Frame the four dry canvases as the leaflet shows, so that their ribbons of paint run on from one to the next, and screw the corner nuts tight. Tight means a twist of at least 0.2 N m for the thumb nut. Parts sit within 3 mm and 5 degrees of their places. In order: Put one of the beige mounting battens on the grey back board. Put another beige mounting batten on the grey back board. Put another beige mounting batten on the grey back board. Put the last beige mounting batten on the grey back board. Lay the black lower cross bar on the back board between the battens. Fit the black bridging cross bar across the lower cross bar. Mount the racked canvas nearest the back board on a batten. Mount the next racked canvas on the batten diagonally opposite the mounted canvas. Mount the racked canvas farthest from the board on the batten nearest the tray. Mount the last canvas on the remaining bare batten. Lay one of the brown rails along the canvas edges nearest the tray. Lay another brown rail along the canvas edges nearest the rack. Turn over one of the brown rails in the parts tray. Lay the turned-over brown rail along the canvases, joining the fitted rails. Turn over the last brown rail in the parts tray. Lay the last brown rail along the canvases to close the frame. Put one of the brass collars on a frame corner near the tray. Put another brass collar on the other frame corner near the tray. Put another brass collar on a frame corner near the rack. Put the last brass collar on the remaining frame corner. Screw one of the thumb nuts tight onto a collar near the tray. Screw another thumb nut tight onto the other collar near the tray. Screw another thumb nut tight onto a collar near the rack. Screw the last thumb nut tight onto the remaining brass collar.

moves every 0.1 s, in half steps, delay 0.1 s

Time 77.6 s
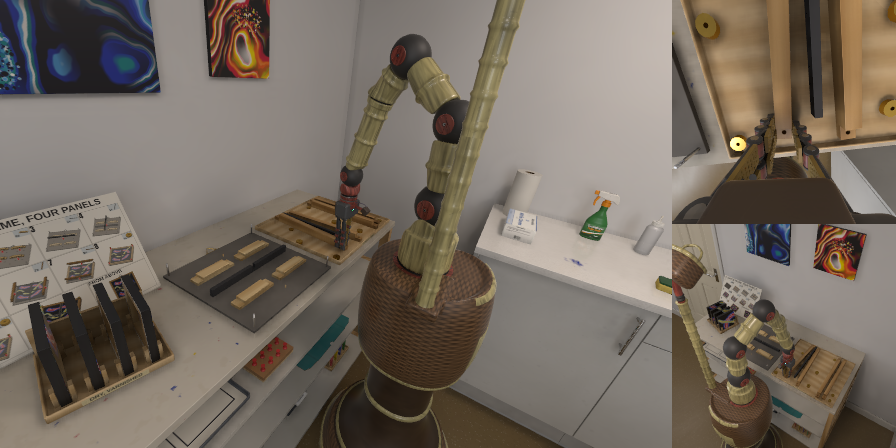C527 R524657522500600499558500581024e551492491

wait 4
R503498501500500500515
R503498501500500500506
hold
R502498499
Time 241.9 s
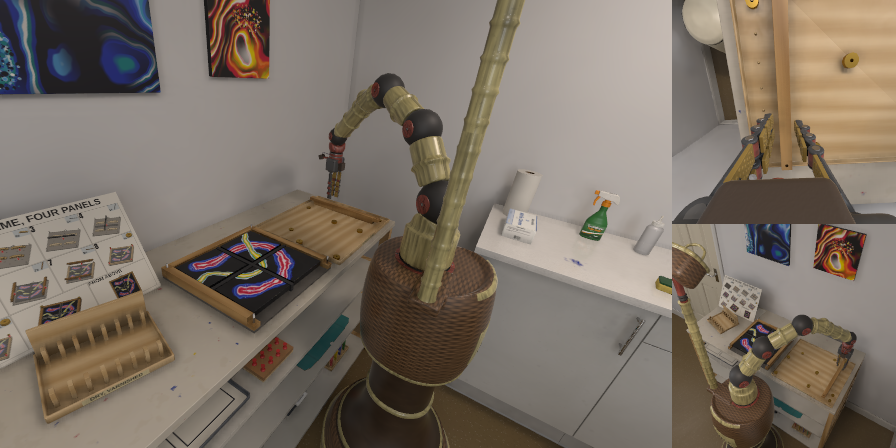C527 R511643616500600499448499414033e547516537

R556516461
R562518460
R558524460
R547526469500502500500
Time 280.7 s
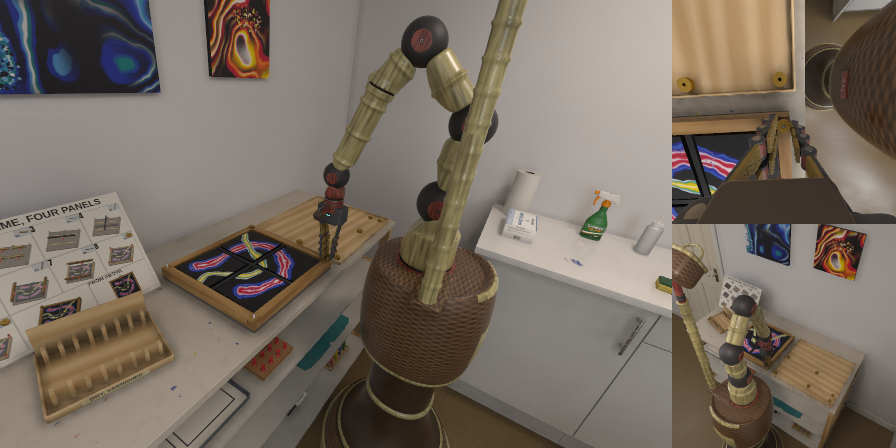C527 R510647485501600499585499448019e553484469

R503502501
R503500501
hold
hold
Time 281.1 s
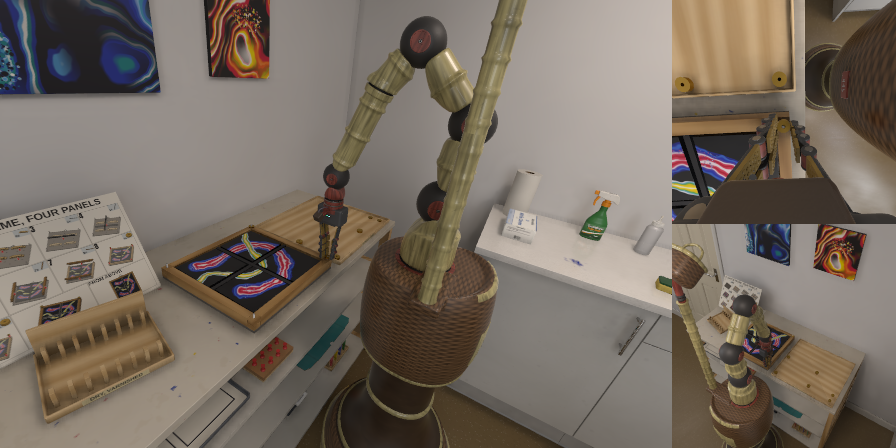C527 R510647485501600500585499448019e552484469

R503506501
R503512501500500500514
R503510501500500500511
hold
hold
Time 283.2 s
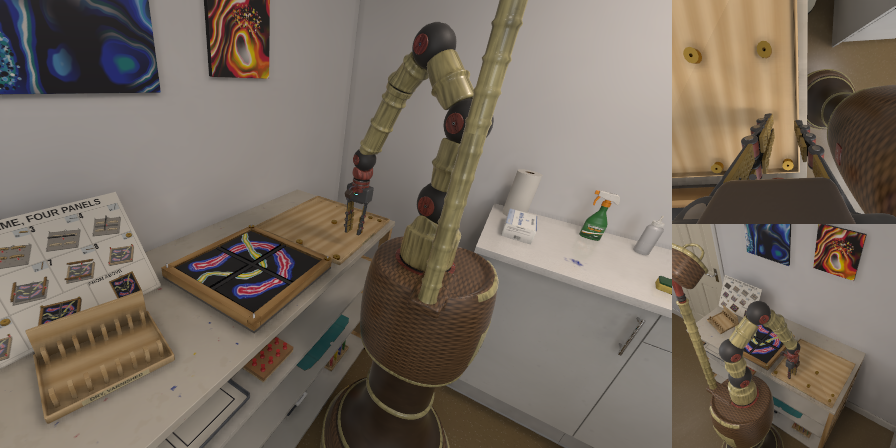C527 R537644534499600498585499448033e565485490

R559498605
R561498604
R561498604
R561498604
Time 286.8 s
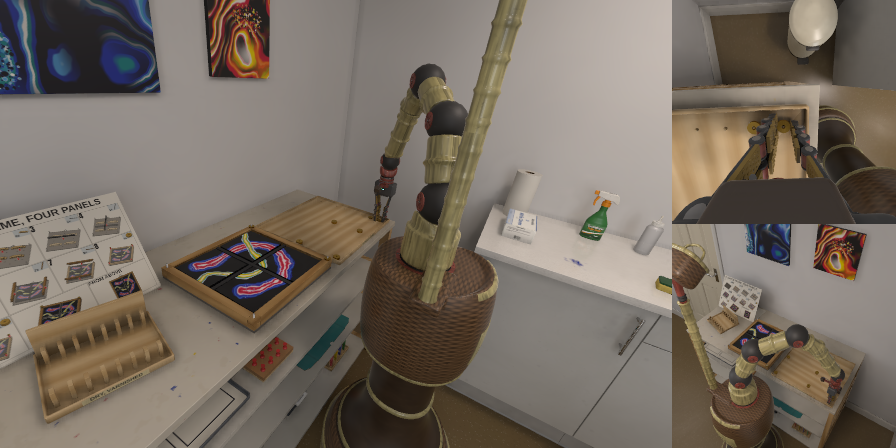C527 R570659593501600499586499449020e576506530

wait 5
R499496496
hold
hold
hold
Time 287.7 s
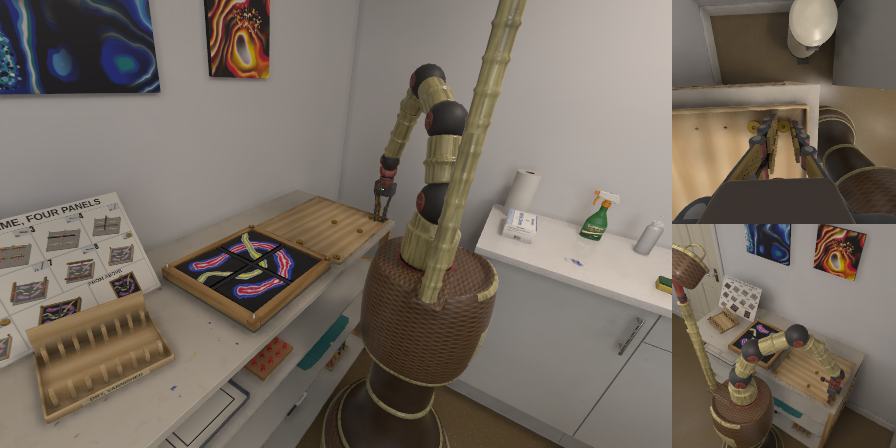C527 R570659592501600499586499449019e576506529

R501470497
R499442496
R492414484
R480412463
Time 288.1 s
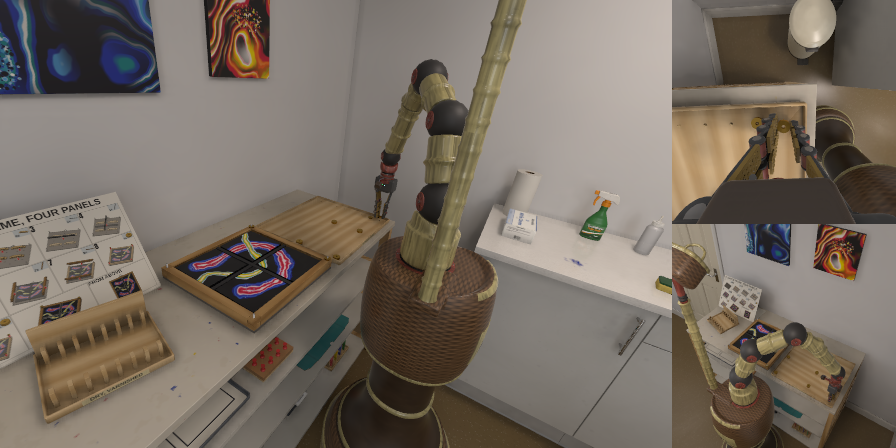C527 R570652592501600500586499449019e576503527

R465438435
R451472410
R442496397
R439498396
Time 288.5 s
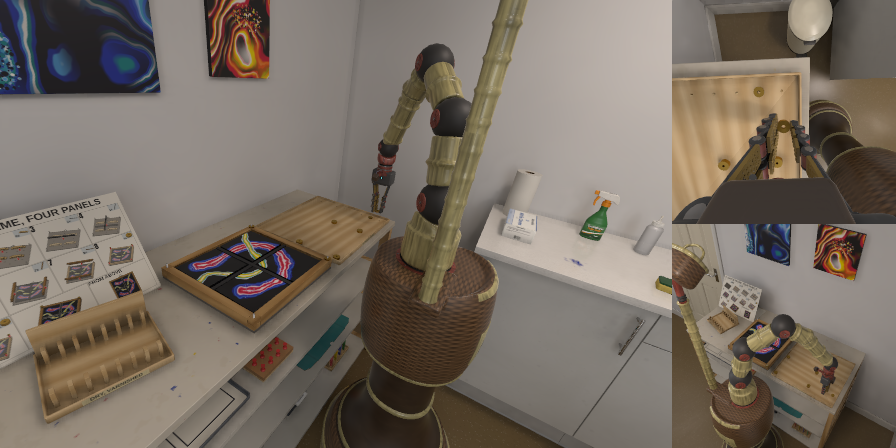C527 R560642576501600500586499449019e572492511

R441496395
R443496394
R443496394
R442498392
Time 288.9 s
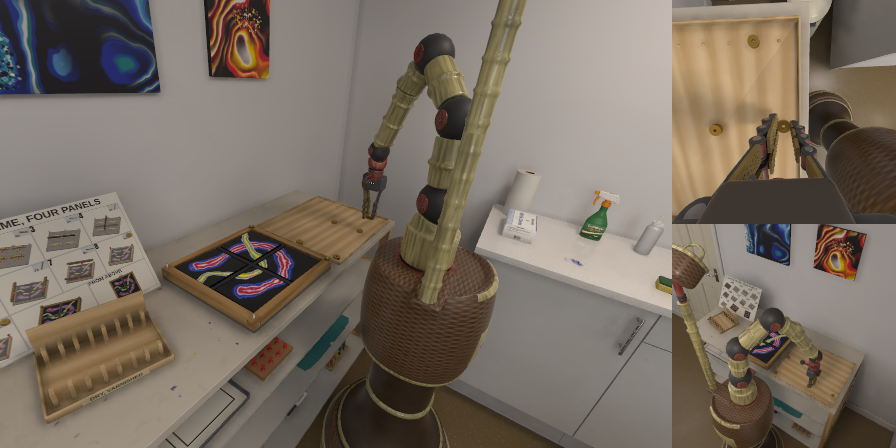C527 R549642556502600500586499449019e568487499

R440498393
R440498393
R441496395
R441498395
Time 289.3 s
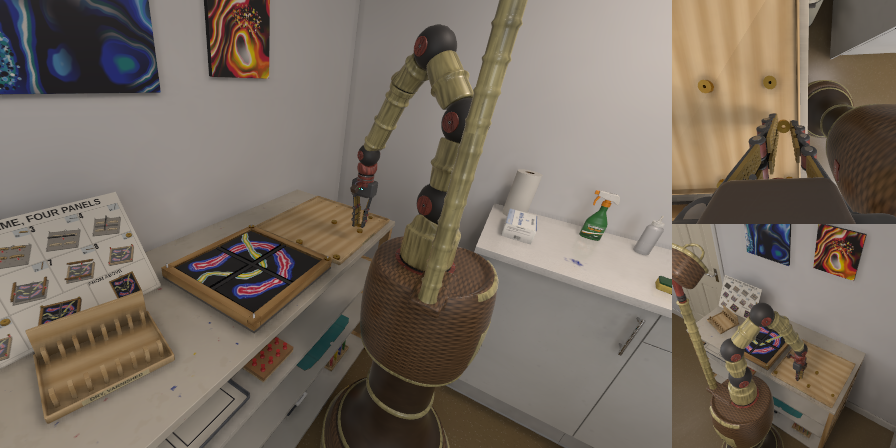C527 R538642538502600501586499449019e566485490

R440498393
R440498393
R442496392
R443498394
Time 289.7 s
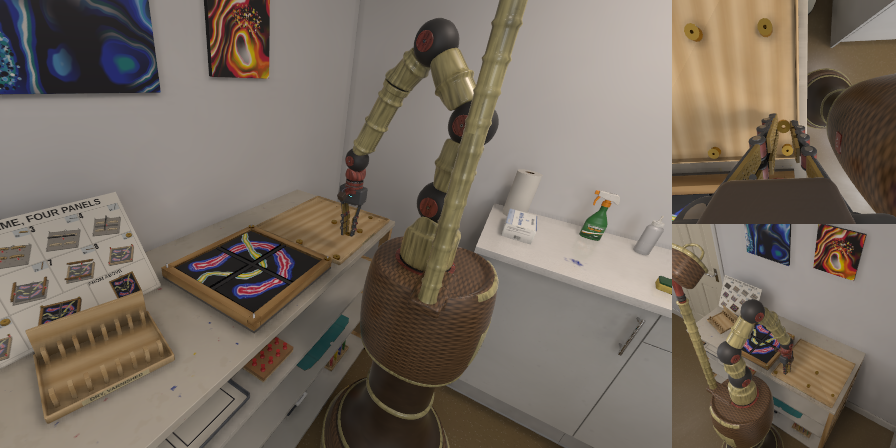C527 R527642517502600501586499449019e563483480

R443498394
R441498395
R441496395
R441498395495500503500
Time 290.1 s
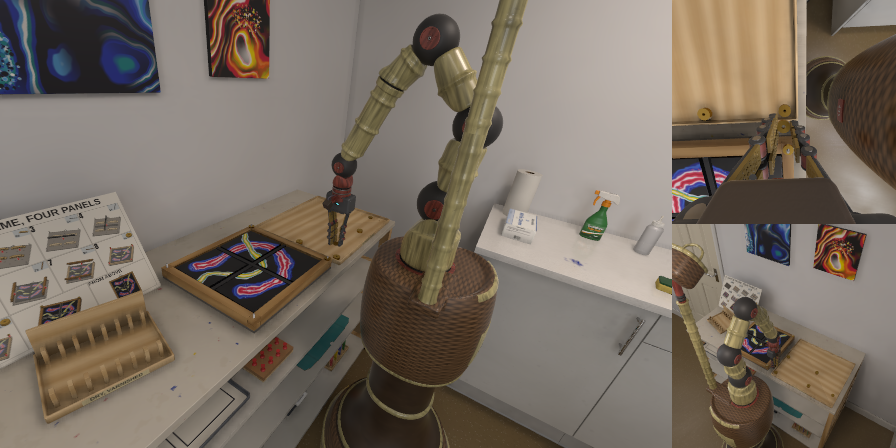C527 R513642494502600502586499449019e559482469

R441498395
R441498395
R441496395
R443496394
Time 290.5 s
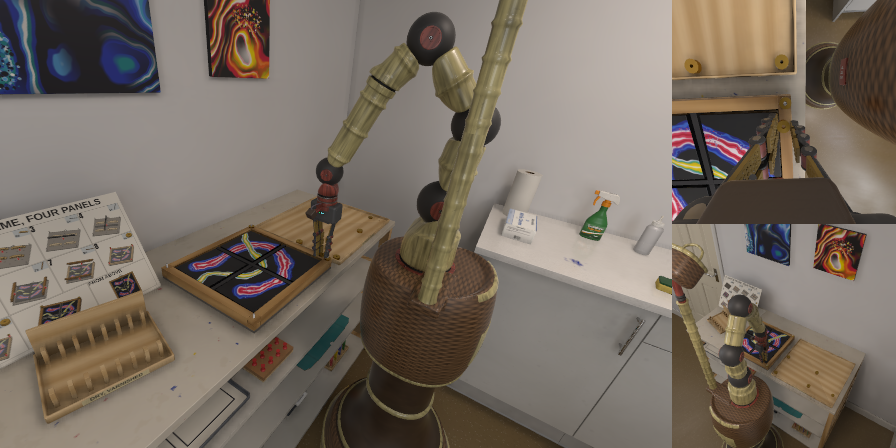C527 R503642476501600501586500449019e555482465

R444496396
R444496396
R442498397
R441498395
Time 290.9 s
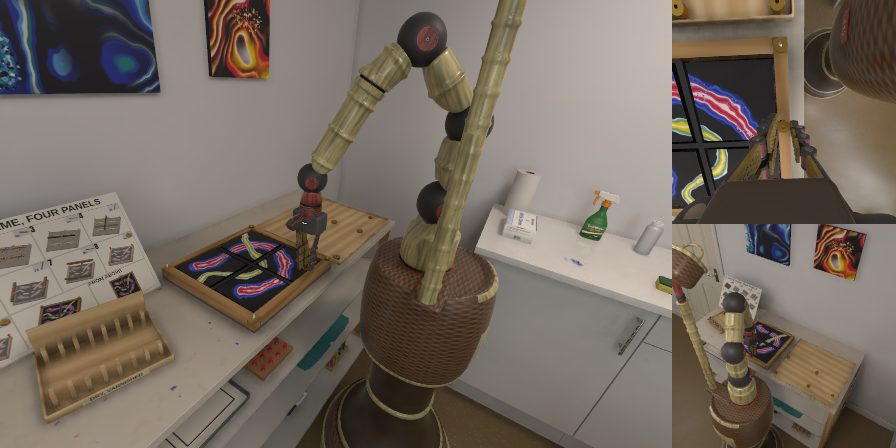C527 R492641456501600501586500449019e549484457

R441496395
R443496394
R444496396
R444496396
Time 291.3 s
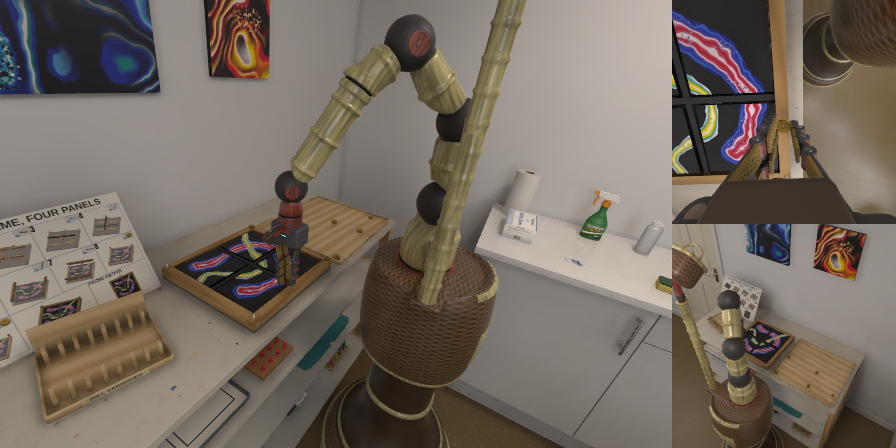C527 R478642433501600501586499449019e538488446

R443496398
R448496405
R457498423
R469496446
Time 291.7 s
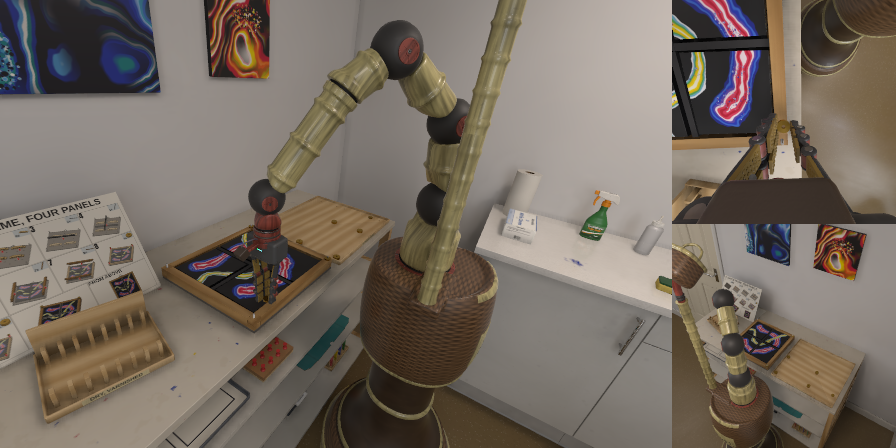C527 R468642414501600501586499449019e531492438

R484496472
R496496491
hold
hold
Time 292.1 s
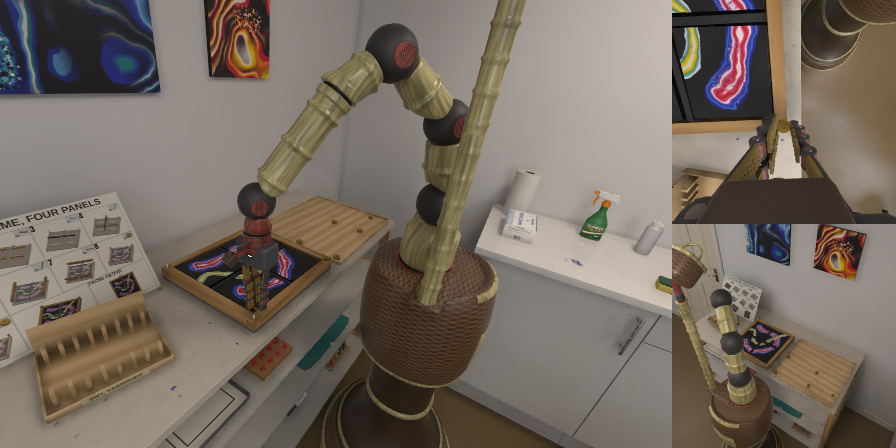C527 R465641411501600500586499449019e530493436

hold
hold
R504498502
hold
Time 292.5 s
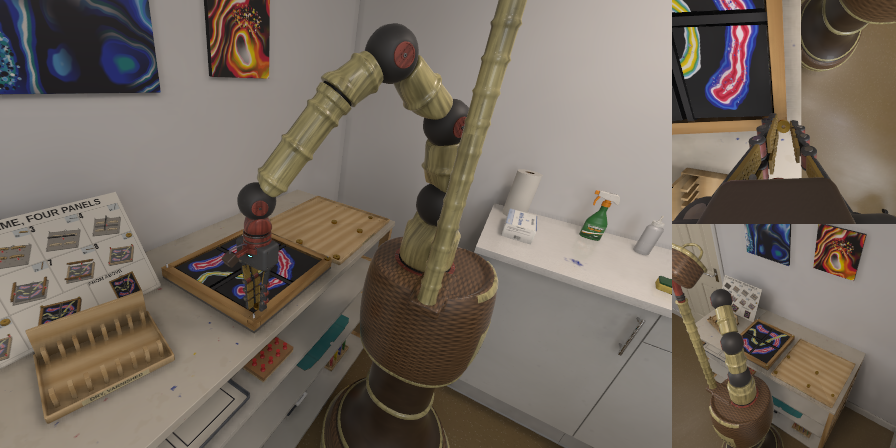C527 R465642411501600500586499449019e530493436

hold
hold
R494502494
R485508488500502500500
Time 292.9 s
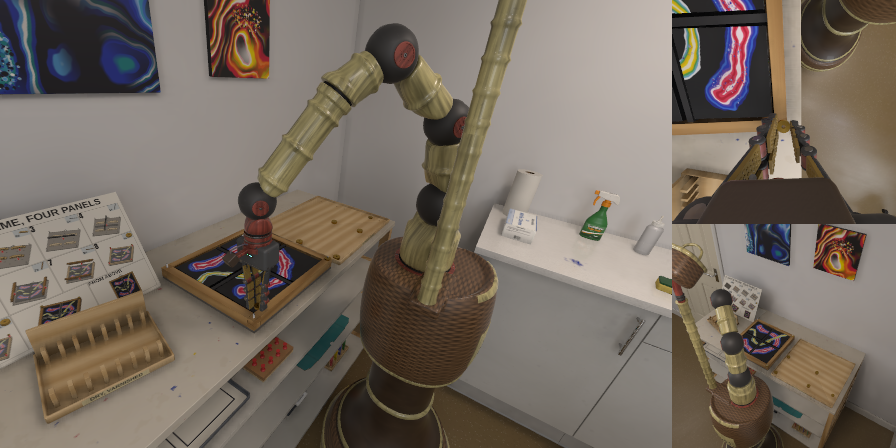C527 R465642411501600500586499449019e529494436

R486512490
R495514496
R503512501
R506510501
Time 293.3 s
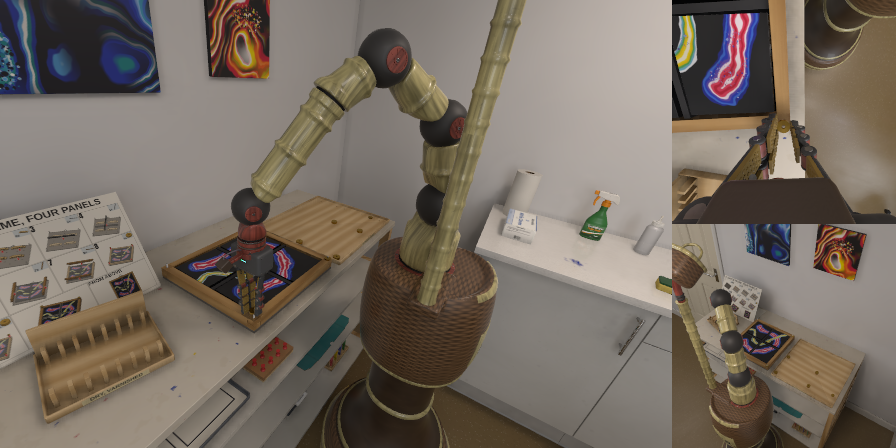C527 R463645409501600500586499448019e526496435

R503504501
R502502499
hold
R503500501
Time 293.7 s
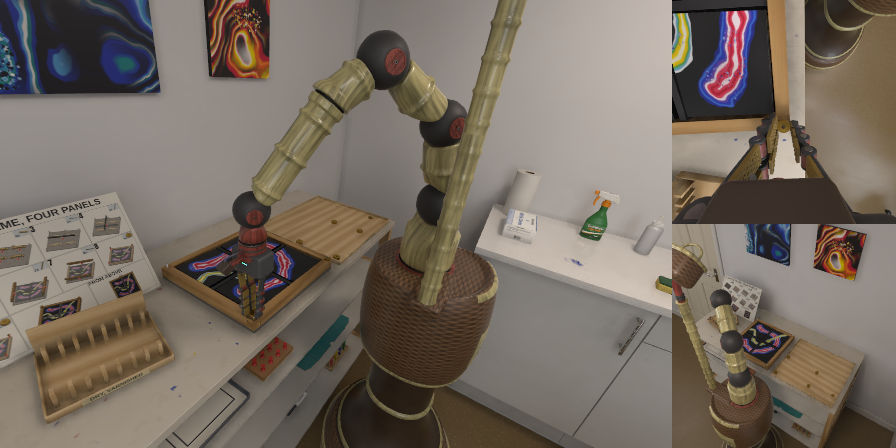C527 R463647409501600500586499448019e526497434

R504498502
R505498504
hold
R503498501
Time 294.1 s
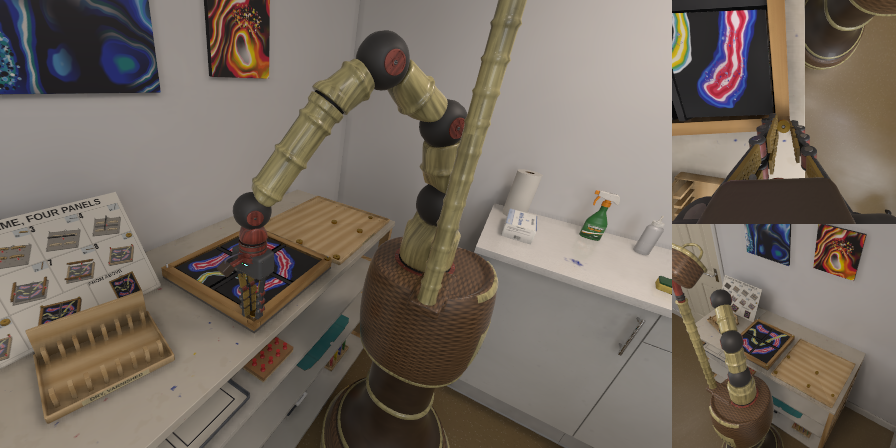C527 R463647409501600500586499448019e526497434

R503500501
R503502501
hold
R503498501
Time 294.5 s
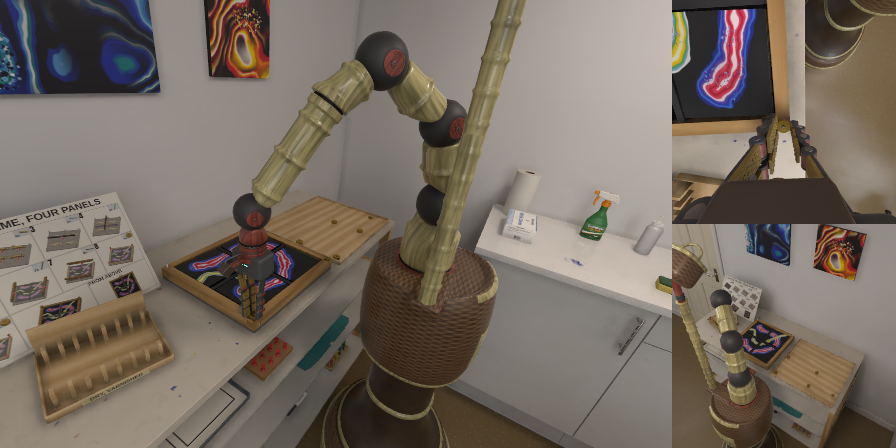C527 R463648409501600500586499448019e525497434

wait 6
R503502501
R503508501500500500515
R503508501500500500511
hold
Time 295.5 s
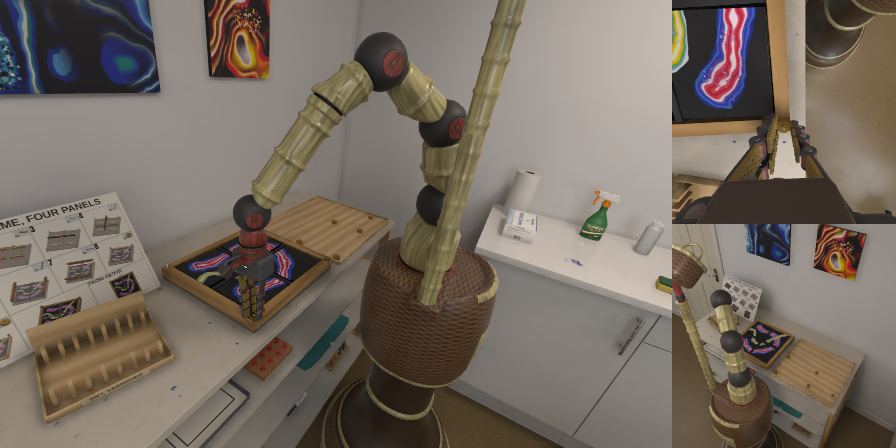C527 R463649409501600500586499448019e524498434

hold
hold
hold
R504494502500500500503
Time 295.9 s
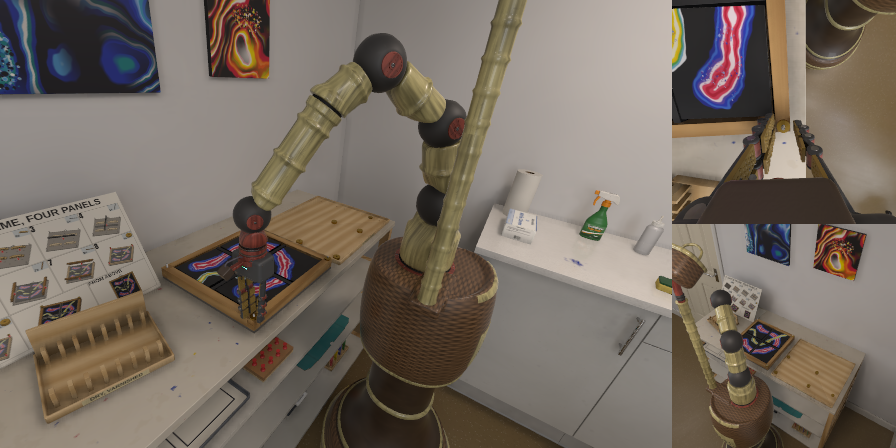C527 R463649409501600500586499448030e524498434

R507478510
R514460525
R529460555
R545478583
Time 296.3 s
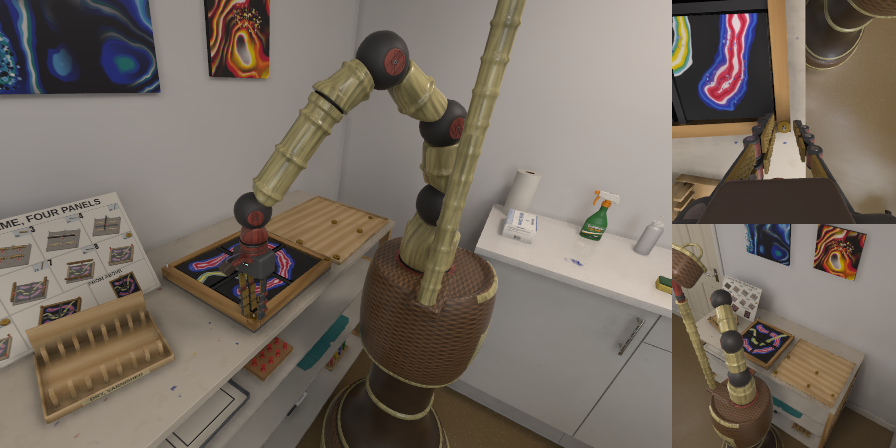C527 R464646411501600500585499448031e527496435

R554494601500500500500
R553498604
R553498604
R553498604
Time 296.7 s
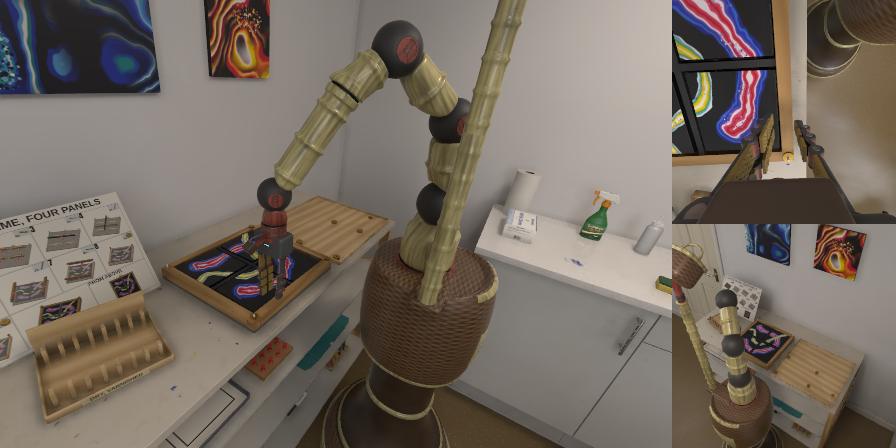C527 R474643432500600499586499448033e536489447

R556498604
R554498605
R554496605
R554496605
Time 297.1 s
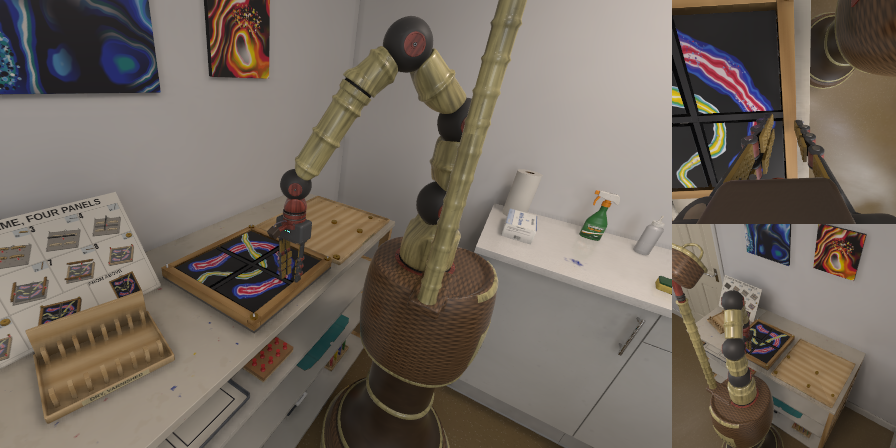C527 R484644450501600499586499448033e541487454

R554498605
R554498605
R553498606
R554498605
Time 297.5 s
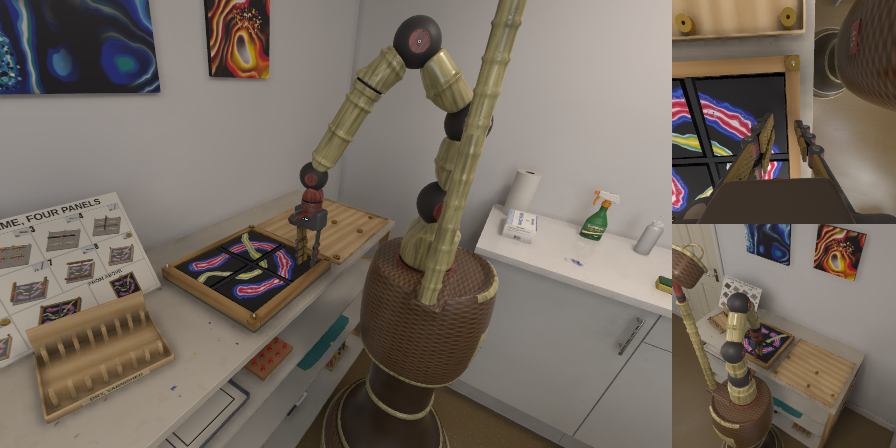C527 R495643473500600498586499448033e549485465

R556498607
R556498607
R554496608
R554496605
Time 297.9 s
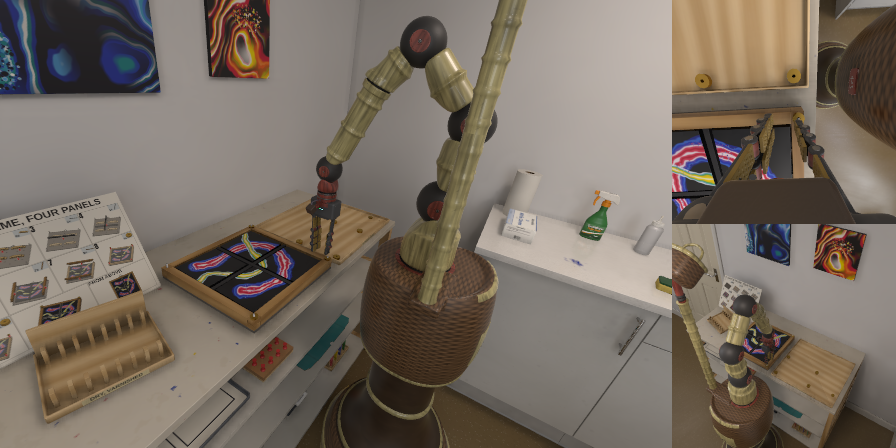C527 R505644491500600498586499448033e553484471

R554498605
R556498607
R554498608
R554496608
